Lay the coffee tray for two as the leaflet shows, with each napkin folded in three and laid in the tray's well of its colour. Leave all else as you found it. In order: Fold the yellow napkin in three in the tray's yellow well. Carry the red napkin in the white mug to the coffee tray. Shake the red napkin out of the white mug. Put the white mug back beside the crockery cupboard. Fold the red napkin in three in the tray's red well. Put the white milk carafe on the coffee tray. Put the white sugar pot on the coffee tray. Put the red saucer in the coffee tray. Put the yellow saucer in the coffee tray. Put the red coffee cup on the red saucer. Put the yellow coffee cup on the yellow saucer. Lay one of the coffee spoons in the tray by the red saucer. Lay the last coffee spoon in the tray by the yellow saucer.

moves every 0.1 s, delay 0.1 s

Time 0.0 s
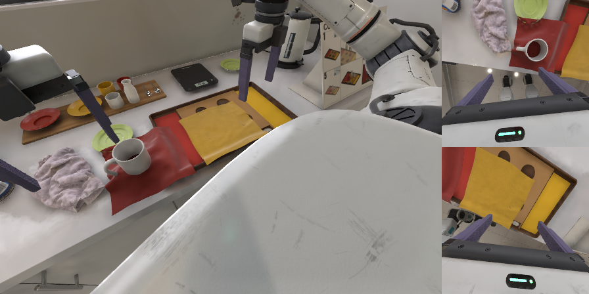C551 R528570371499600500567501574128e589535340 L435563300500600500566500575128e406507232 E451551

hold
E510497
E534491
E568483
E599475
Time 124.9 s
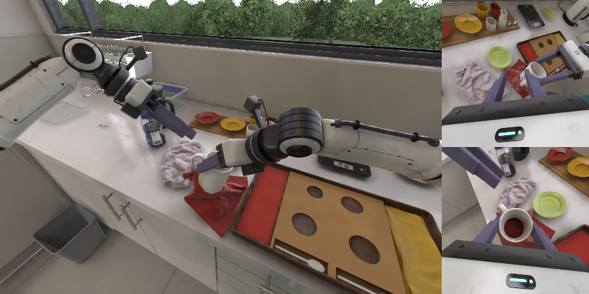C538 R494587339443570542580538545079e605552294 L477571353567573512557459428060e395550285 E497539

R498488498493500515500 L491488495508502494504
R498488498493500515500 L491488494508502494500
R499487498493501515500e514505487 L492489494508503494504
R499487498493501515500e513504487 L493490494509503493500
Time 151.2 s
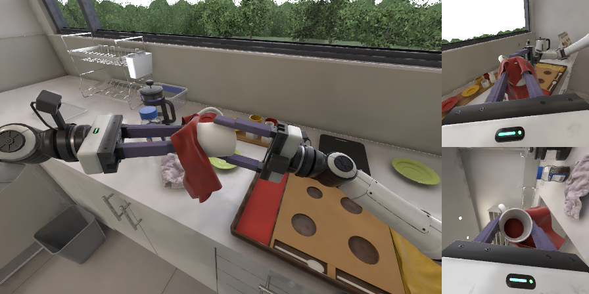C538 R495559336405486527485599497079e613586268 L482556330594515530530500405046e377574253 E497539

hold
L504502497500502500497
hold
L504501496499502500497
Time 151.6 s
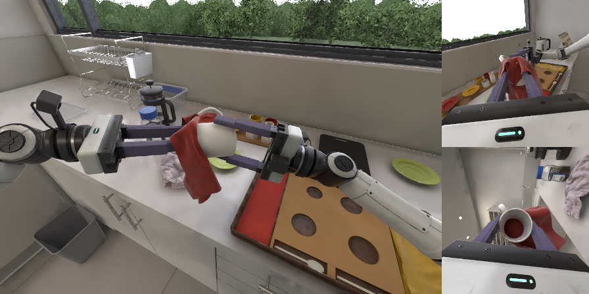C538 R495559336405486527485599497079e613586268 L482556330594515530530500405041e377574253 E497539

hold
L505501496500502500497
hold
L505501496499502500497
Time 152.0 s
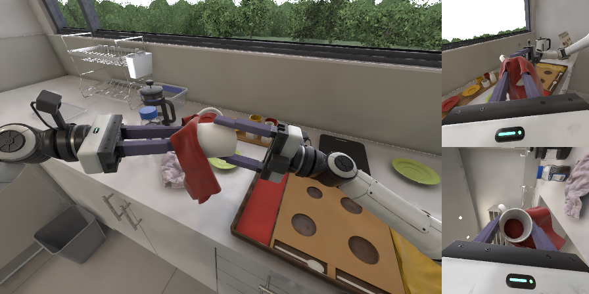C538 R495559336405486526485599497079e613586268 L482556330594515530530500405037e377574253 E497539

hold
L505501495499502500497
hold
L505501495500502500497
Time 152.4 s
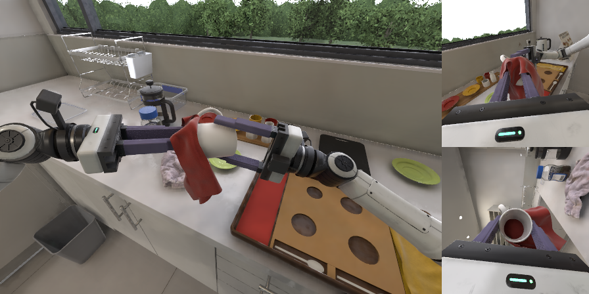C538 R495559335405486526484599497079e613586268 L482556330594515530531500405033e377573253 E497539

hold
L505502495499503500497
hold
L506501495499502500497
